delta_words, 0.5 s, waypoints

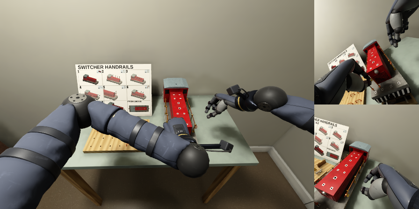R 220 398 405, -42 90 4, -2 -5 100, 4, tips 15 32 125, 16 60 125, 6 43 74, -10 40 66, -21 39 59. L 78 425 319, -1 92 40, 14 40 -91, 0, tips 15 -40 125, 16 -53 126, 7 -43 67, -10 -41 59, -21 -41 54. Base. Camera 1375, 0 65 76, 100 0 0

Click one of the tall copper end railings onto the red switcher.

R right 0t500500499i500500500m500500499r500500500l500500500 L left 1 up 16 tipaway 0 open 1t501493498i501508497m500500500r500500500l501500501 B500500500
